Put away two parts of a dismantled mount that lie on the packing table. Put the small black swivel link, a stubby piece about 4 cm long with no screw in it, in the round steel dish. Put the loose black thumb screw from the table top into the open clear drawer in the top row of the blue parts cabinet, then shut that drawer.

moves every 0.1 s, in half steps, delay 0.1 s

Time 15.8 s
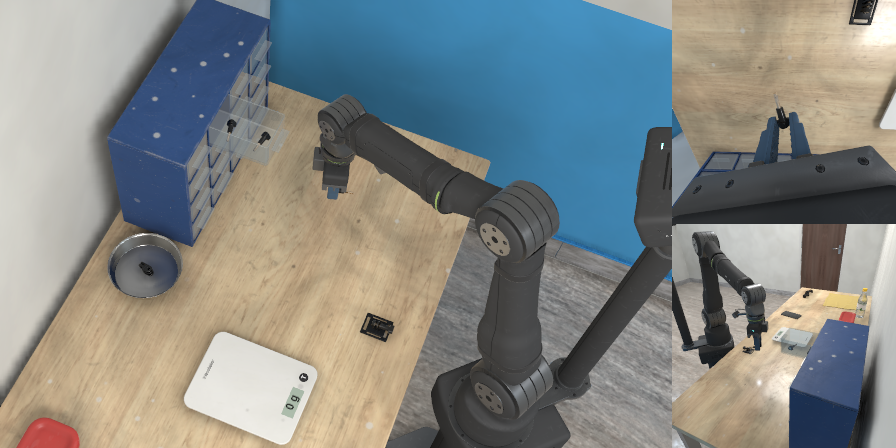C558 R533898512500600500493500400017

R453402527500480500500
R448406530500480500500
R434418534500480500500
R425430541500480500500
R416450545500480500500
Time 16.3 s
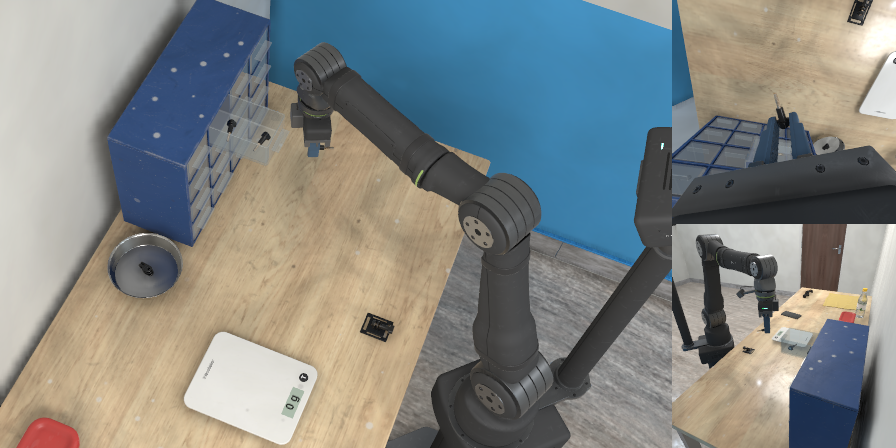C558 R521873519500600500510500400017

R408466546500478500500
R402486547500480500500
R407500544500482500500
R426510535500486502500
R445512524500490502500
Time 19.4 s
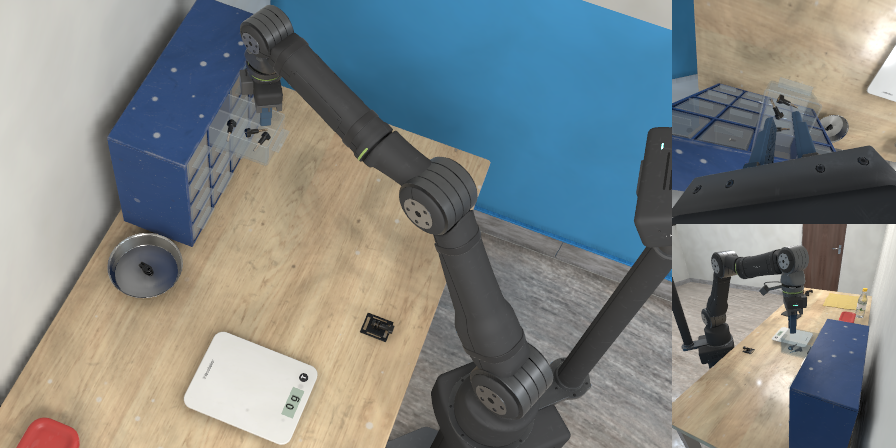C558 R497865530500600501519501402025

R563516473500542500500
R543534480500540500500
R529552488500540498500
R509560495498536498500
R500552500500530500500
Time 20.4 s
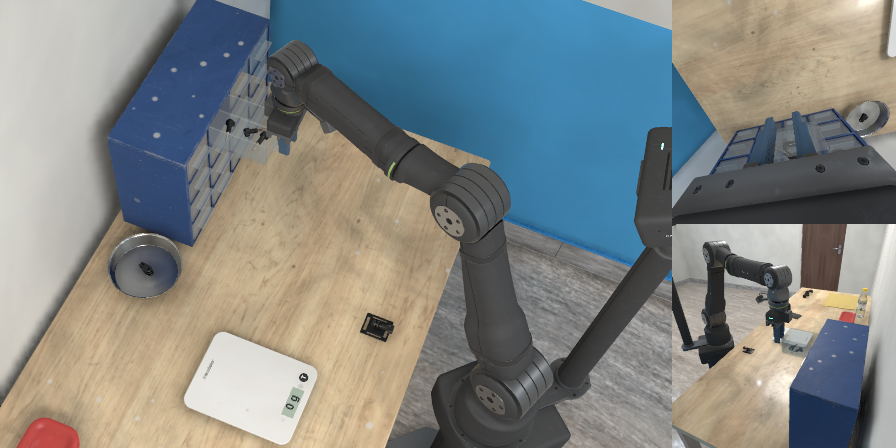C558 R508879525500600500464500407025

R429500528
R429502527
R429502527
R439500523
R447502522
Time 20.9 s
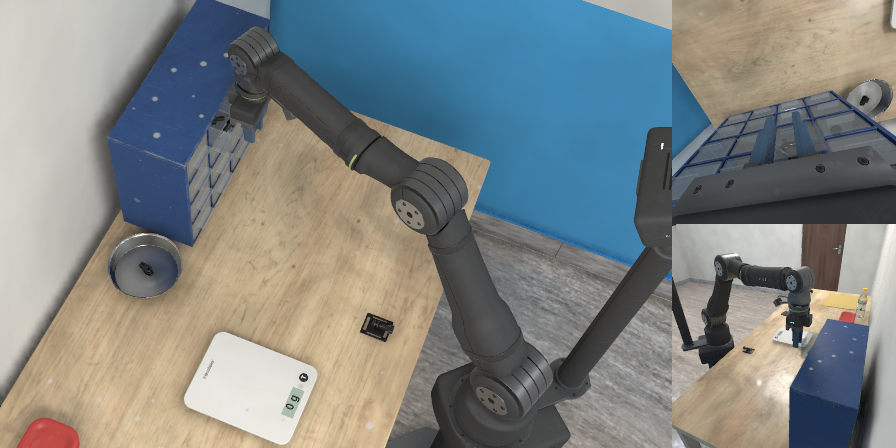C558 R492879531500600500465500407025

R462500516
R471500512
R484500504
hold
hold
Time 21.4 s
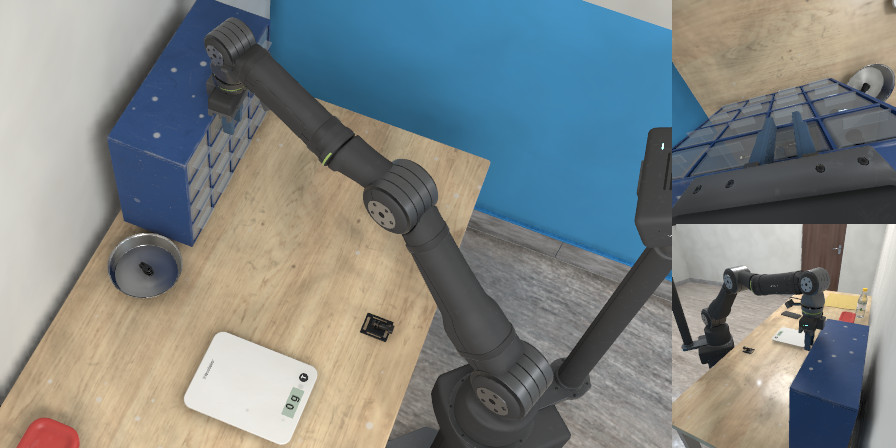C558 R482879535501600500465500406025

R509498495
R531494487500500502531
R557478477
R571462473500500500540
R571448472500500500540
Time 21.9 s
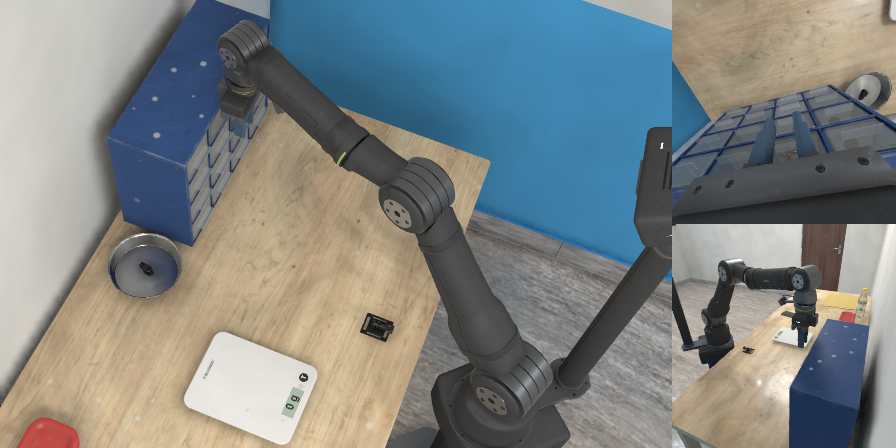C558 R488878533500600500465500406026

R567446476500500500540
R550458481500500500540
R536470487500500500523
R517486493
R508492497
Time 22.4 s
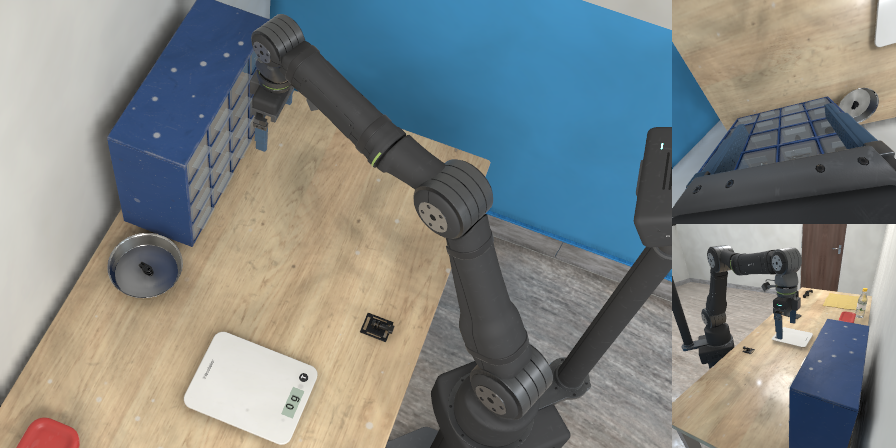C558 R502866527500600500465500406110

hold
hold
hold
hold
hold
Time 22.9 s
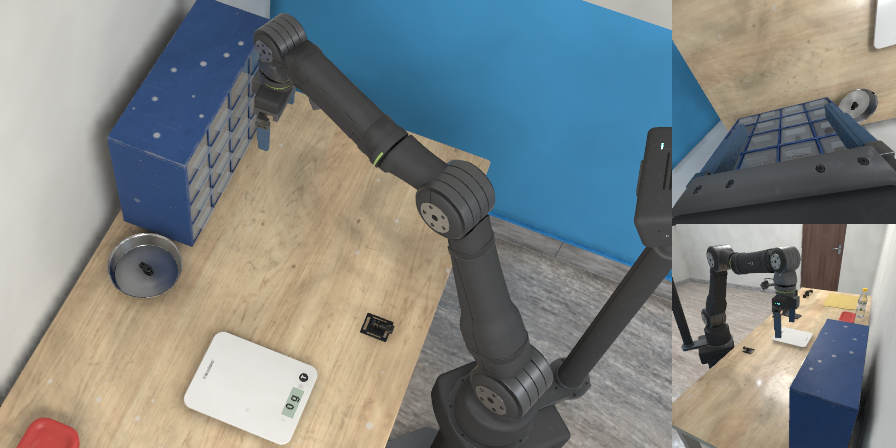C558 R503865527500600500465500406110

hold
hold
hold
hold
hold
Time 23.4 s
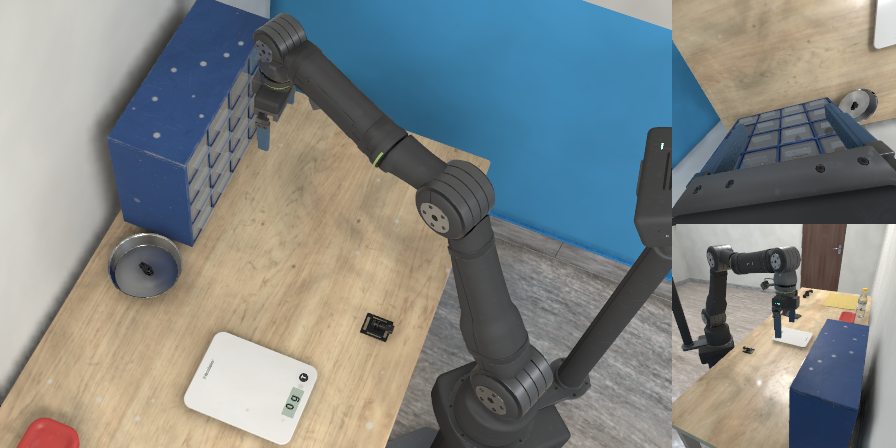C558 R503865527500600500465500406110

done
